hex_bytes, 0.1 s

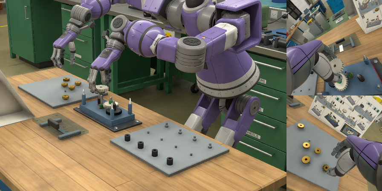R -323 573 1944, 5 100 -4, -78 2 -63, 41, tips 15 19 125, 24 75 125, 6 75 126, -10 40 66. L -141 545 1567, 0 100 -1, 59 1 81, 49, tips 15 -14 124, 23 -78 125, 7 -78 125, -10 -43 56. Base. Camera 662, 0 34 94, 100 -1 0

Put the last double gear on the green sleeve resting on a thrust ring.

7F98048597CE7E17F9920800800800800800800800800800800800800800800800800800800A48800800800800800800800800800800800800800800800
